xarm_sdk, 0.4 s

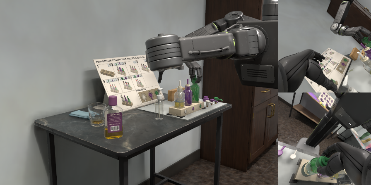R 440 -128 158, 0 0 -100, -93 38 0, 27, tips 12 18 105, 20 58 106, 5 58 106, -8 36 48, -18 35 43. L 476 136 220, 47 -43 -77, -57 51 -64, 79, tips 13 6 105, 18 -85 106, 3 -85 106, -11 -85 103, -24 -86 87. Base. Camera -310 1153 397, 65 -73 -20, -75 -66 -1
right.set_servo_cartesian([440.3, -127.9, 158.4, -179.9, -0.2, -112.0])
right.set_gripper_position(282)
right.move_thumb(12.2, 18.5, 104.8)
right.move_index(20.4, 57.8, 105.6)
right.move_middle(5.0, 57.9, 105.7)
right.move_ring(-8.3, 35.9, 47.6)
right.move_little(-18.0, 35.3, 43.1)
left.set_servo_cartesian([475.7, 135.8, 220.2, -140.1, -0.2, -131.9])
left.set_gripper_position(829)
left.move_thumb(12.7, 6.1, 104.5)
left.move_index(17.9, -85.3, 105.5)
left.move_middle(3.5, -84.9, 105.5)
left.move_ring(-10.9, -85.2, 102.5)
left.move_little(-23.5, -85.6, 87.0)
base.move(0.0, 0.0, 0.0)

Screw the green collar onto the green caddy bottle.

right.set_servo_cartesian([440.3, -128.4, 147.8, -179.9, -0.2, -112.0])
right.set_gripper_position(129)
right.move_thumb(13.2, 24.5, 103.8)
right.move_index(19.4, 54.7, 104.6)
right.move_middle(5.7, 55.1, 104.9)
right.move_ring(-8.3, 34.9, 49.6)
right.move_little(-18.0, 34.3, 45.1)
left.set_servo_cartesian([475.7, 134.5, 219.4, -140.7, -0.7, -131.9])
left.set_gripper_position(479)
left.move_thumb(12.9, -12.2, 104.7)
left.move_index(17.4, -67.6, 105.6)
left.move_middle(3.5, -66.4, 106.0)
left.move_ring(-10.9, -67.4, 102.5)
left.move_little(-23.5, -76.1, 91.7)
base.move(0.0, -0.1, 0.0)
